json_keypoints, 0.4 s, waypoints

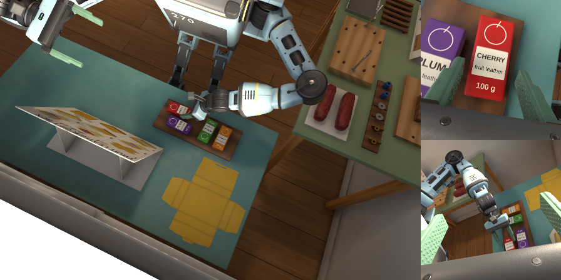R 533 -141 490, -6 94 -33, 95 -5 -30, 110. L 396 80 49, 0 -64 -77, -100 1 -1, 61. Base. Camera 904 273 1069, -38 -5 -93, -34 94 9
{"right": {"points": [539.5, -254.5, 529.3, 470.9, -138.1, 509.7, 594.8, -144.3, 470.7]}, "left": {"points": [396.0, 156.2, 141.6, 355.8, 80.0, 48.8, 436.8, 79.3, 49.6]}, "base": [0.0, 0.0, 0.000]}

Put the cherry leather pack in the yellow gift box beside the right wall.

{"right": {"points": [539.6, -254.7, 529.3, 471.0, -138.3, 509.7, 594.9, -144.5, 470.7]}, "left": {"points": [396.5, 153.5, 129.8, 367.9, 76.9, 37.1, 426.9, 77.0, 37.6]}}
